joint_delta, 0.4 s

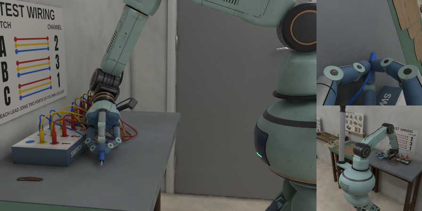R joints 5 56 90 59 70 -94, 461 156 30, -21 82 -53, 77 47 43, 0, tips 0 -6 146, 10 6 146, -5 3 146. Torso joints 278. Base. Camera 224 885 308, 13 -97 -22, -99 -14 0

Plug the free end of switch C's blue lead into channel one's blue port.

R485409553474451564500t500509495i487492492m512493492 B500500500
